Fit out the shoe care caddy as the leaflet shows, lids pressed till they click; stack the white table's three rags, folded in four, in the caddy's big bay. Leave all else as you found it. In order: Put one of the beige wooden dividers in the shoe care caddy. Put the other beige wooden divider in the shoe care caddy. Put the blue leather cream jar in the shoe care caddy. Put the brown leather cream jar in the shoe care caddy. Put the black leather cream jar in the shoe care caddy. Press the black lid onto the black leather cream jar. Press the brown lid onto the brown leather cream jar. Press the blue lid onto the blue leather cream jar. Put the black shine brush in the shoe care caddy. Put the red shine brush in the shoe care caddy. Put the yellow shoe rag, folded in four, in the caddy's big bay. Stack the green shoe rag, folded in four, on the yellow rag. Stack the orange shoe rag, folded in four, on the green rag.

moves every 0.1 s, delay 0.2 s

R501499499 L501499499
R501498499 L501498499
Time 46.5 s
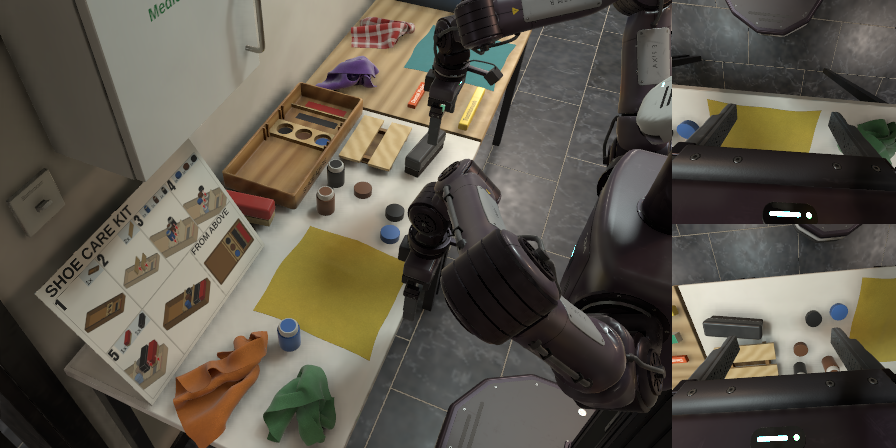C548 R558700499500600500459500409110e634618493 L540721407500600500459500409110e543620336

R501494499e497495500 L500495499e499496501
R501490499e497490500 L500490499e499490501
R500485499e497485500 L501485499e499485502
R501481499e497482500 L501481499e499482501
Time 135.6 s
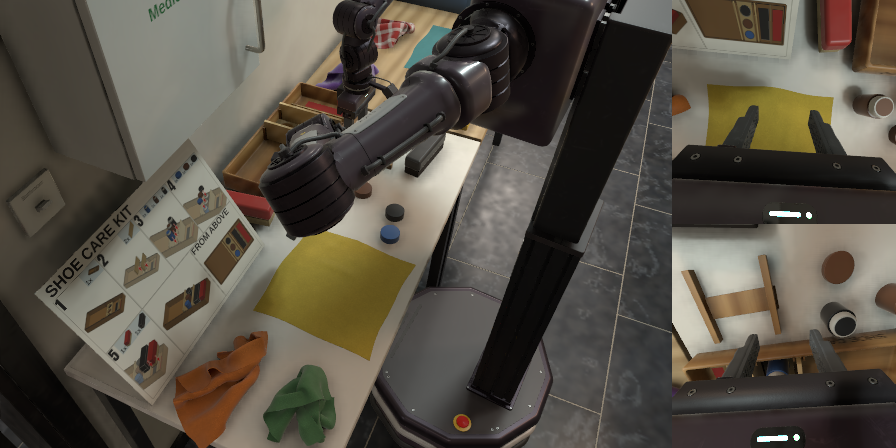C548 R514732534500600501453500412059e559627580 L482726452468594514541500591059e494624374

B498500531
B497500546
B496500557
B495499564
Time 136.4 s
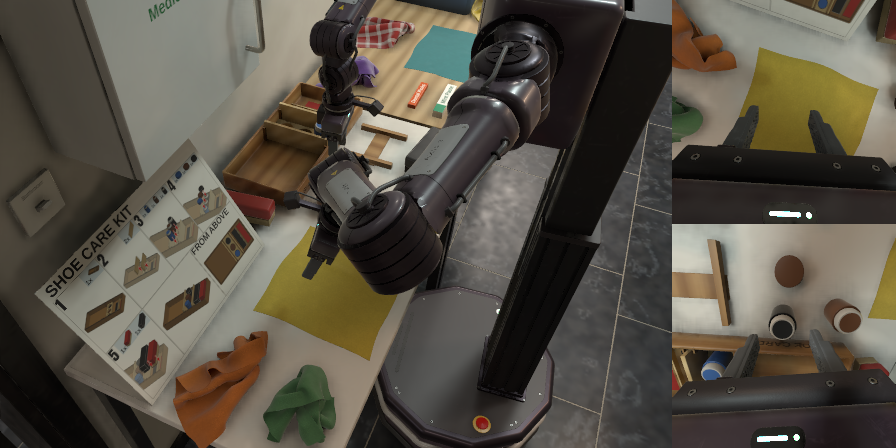C548 R502732512499600501476500403059e535627568 L491726425466594506518500598059e521624353

B497499537
B498500521
hold
hold
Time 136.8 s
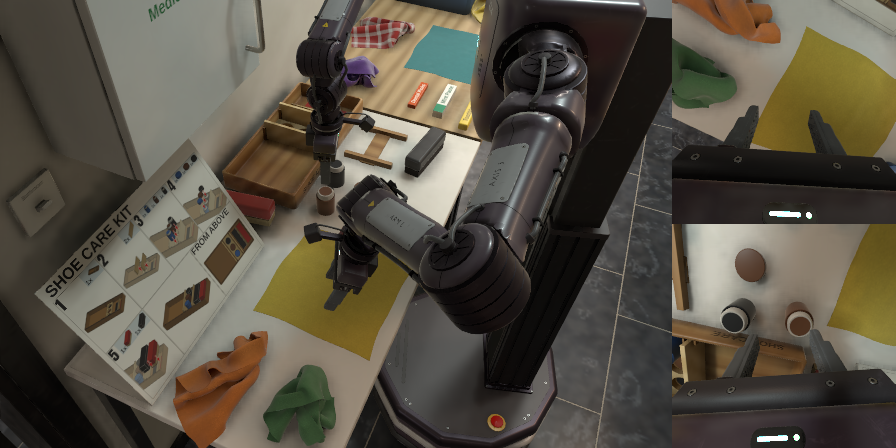C548 R497732497499600501491501400059e521627557 L499726409465594501502500600059e541624342

hold
hold
hold
hold
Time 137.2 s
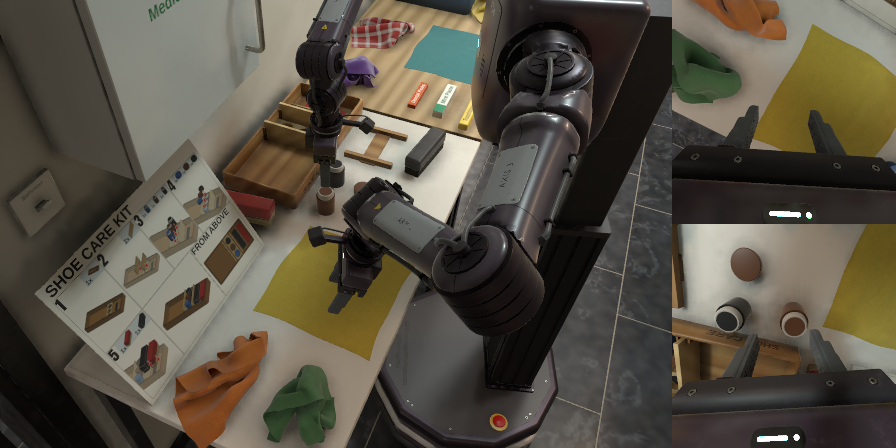C548 R496732496499600500492500400059e520627556 L500726408465594500501500600059e542624342

hold
hold
R501501500
R501503499
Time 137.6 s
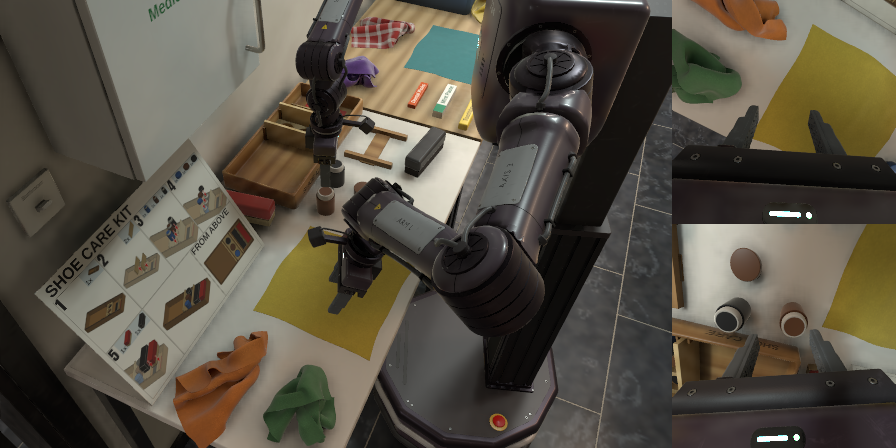C548 R497732496499600501492500400059e520627556 L500726408465594500501500600059e542624342

R500508497500501500500
R499512495500502500503
R499515494499502500500
R499517495
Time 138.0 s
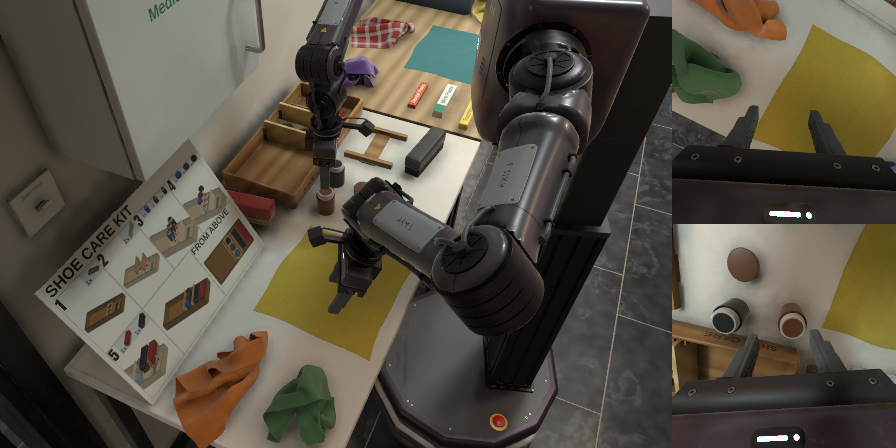C548 R496734495499600501492500400059e519628555 L500726408465594500501500600059e542624342

R500515497500501500500
R501513499500500500495
R500513500
R501513501
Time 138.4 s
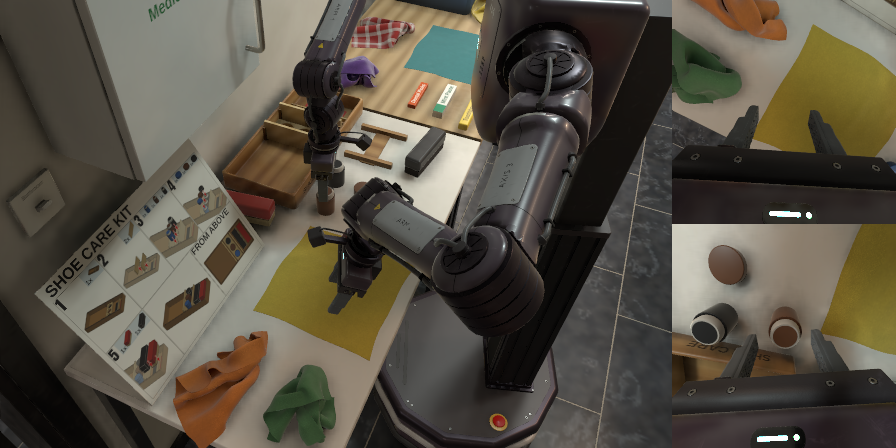C548 R496741492500600500489500401062e519633551 L500726408465594500501500600059e542624342

R501511501500500500505
R501509500
R502506500
R501503501e499499498
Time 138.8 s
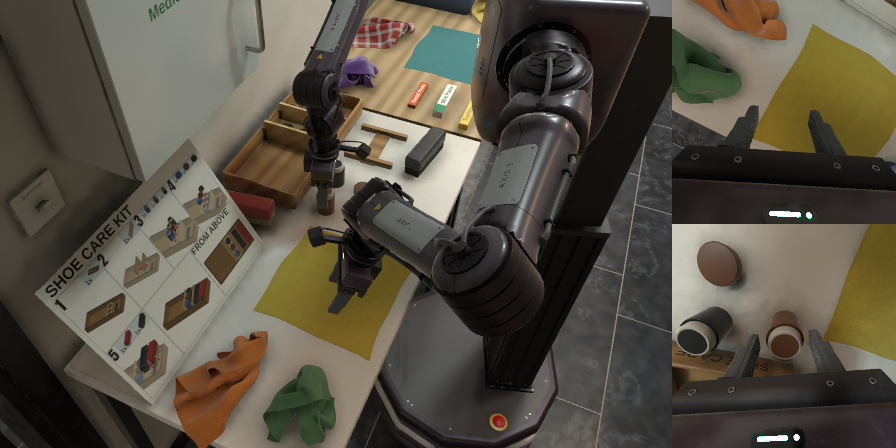C548 R495747492500600500490500401057e519636550 L500726408465594500501500600059e542624342

hold
hold
hold
R501499501
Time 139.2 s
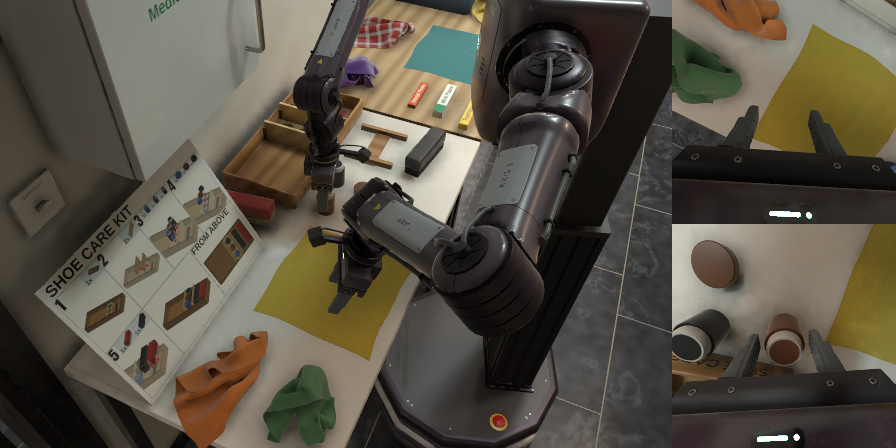C548 R495749492500600500490500401057e519637549 L500726408465594500501500600059e542624342

hold
hold
R501499501500500500496
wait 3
R501500500500500500496
hold
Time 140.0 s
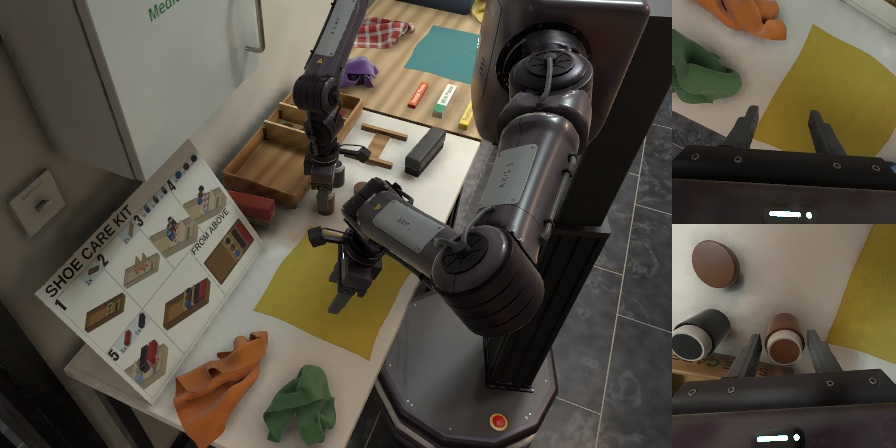C548 R495749492500600500490500401053e519637549 L500726408465594500501500600059e542624342

R501499501500500500496
R501499501
R501499501499500500496
hold
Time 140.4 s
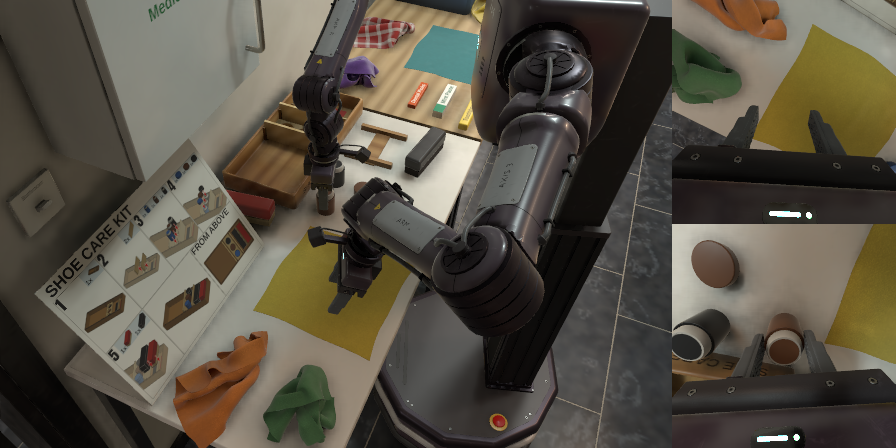C548 R495749492500600500490500401045e519637549 L500726408465594500501500600059e542624342

R501500501500500500496
hold
hold
hold
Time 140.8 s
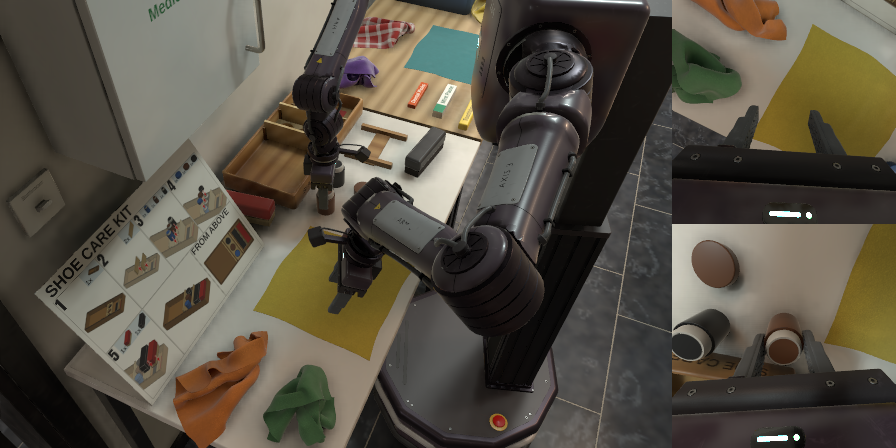C548 R495749492500600500490500401043e519637549 L500726408465594500501500600059e542624342

R501498501
R501496501
R501488500
R501480500
R501473501
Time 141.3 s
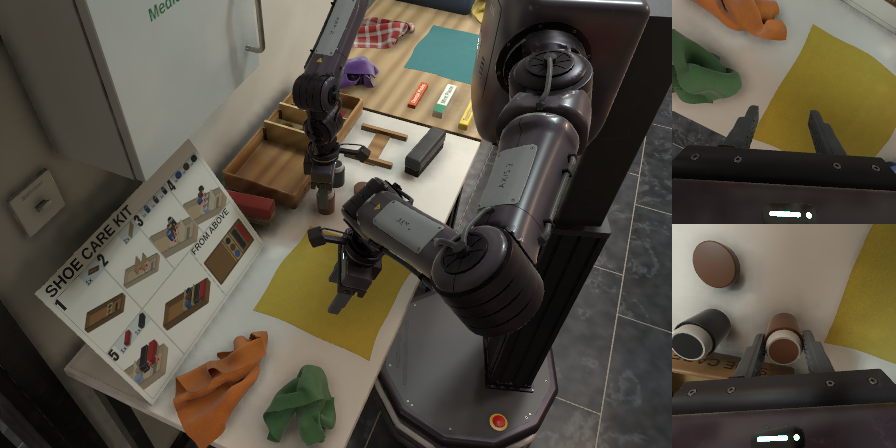C548 R495748492501600500490500401043e519637549 L500726408465594500501500600059e542624342

R500471503e499483507
R498474510500502500500e501483510
R495478518500503500500
R490484528500505500500
